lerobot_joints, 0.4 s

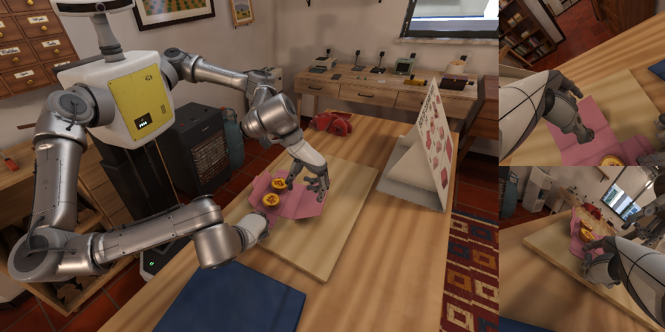R joints 38 52 -35 98 99 -62 -48, 625 -205 0, 4 23 -97, 17 96 23, 0, tips 27 86 102, 32 126 128, 5 44 71, -11 41 63. L joints 78 20 -67 82 49 -81 77, 728 -86 120, -10 -8 -99, -99 1 10, 52, tips 12 -11 135, 20 -96 136, 5 -62 119, -12 -47 105. Torso joints 732. Base. Camera 824 -561 581, -38 70 -61, 90 42 -8
{"right_j1.pos": 38.1, "right_j2.pos": 52.1, "right_j3.pos": -35.5, "right_j4.pos": 97.9, "right_j5.pos": 99.4, "right_j6.pos": -61.7, "right_j7.pos": -47.7, "right_grip.pos": 0, "right_thumb_x.pos": 27.2, "right_thumb_y.pos": 85.6, "right_thumb_z.pos": 102.1, "right_index_x.pos": 32.4, "right_index_y.pos": 126.2, "right_index_z.pos": 127.7, "right_middle_x.pos": 5.4, "right_middle_y.pos": 43.8, "right_middle_z.pos": 70.6, "right_ring_x.pos": -10.7, "right_ring_y.pos": 40.6, "right_ring_z.pos": 63.0, "left_j1.pos": 77.7, "left_j2.pos": 19.6, "left_j3.pos": -66.6, "left_j4.pos": 81.6, "left_j5.pos": 49.3, "left_j6.pos": -81.0, "left_j7.pos": 77.2, "left_grip.pos": 50, "left_thumb_x.pos": 12.0, "left_thumb_y.pos": -11.1, "left_thumb_z.pos": 135.1, "left_index_x.pos": 20.0, "left_index_y.pos": -96.4, "left_index_z.pos": 136.4, "left_middle_x.pos": 4.9, "left_middle_y.pos": -62.4, "left_middle_z.pos": 118.9, "left_ring_x.pos": -11.8, "left_ring_y.pos": -46.9, "left_ring_z.pos": 104.5, "t1.pos": 731.5, "forward.pos": 0.0, "left.pos": 0.0, "turn_left.pos": 0.0}

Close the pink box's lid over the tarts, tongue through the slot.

{"right_j1.pos": 39.2, "right_j2.pos": 51.9, "right_j3.pos": -38.9, "right_j4.pos": 98.1, "right_j5.pos": 94.5, "right_j6.pos": -62.3, "right_j7.pos": -44.9, "right_grip.pos": 0, "right_thumb_x.pos": 27.6, "right_thumb_y.pos": 85.3, "right_thumb_z.pos": 102.4, "right_index_x.pos": 27.7, "right_index_y.pos": 90.3, "right_index_z.pos": 136.7, "right_middle_x.pos": 5.6, "right_middle_y.pos": 43.6, "right_middle_z.pos": 69.4, "right_ring_x.pos": -10.6, "right_ring_y.pos": 40.6, "right_ring_z.pos": 63.3, "left_j1.pos": 77.8, "left_j2.pos": 19.4, "left_j3.pos": -66.6, "left_j4.pos": 80.9, "left_j5.pos": 49.5, "left_j6.pos": -80.9, "left_j7.pos": 76.8, "left_grip.pos": 100, "left_thumb_x.pos": 9.0, "left_thumb_y.pos": 9.9, "left_thumb_z.pos": 133.2, "left_index_x.pos": 24.6, "left_index_y.pos": -112.8, "left_index_z.pos": 135.0, "left_middle_x.pos": 6.6, "left_middle_y.pos": -112.8, "left_middle_z.pos": 135.0, "left_ring_x.pos": -11.5, "left_ring_y.pos": -111.8, "left_ring_z.pos": 131.1, "t1.pos": 730.2, "forward.pos": -0.1, "left.pos": -0.2, "turn_left.pos": 0.0}
